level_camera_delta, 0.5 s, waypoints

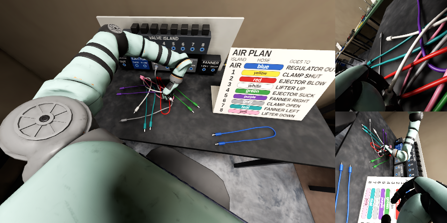R 396 244 75, 24 94 25, -72 0 70, 13, tips 14 22 90, 14 58 91, 5 36 62. L -16 519 371, 9 99 -11, 75 0 66, 0, tips 15 -35 91, 16 -41 92, 5 -32 56. Base. Head 30 56. Camera 535, -4 87 49, 100 5 0

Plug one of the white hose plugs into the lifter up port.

R500500500500500500499t500500500i500500500m500500500 L508486501495482494500t502485489i503514488m500494508 B500500500
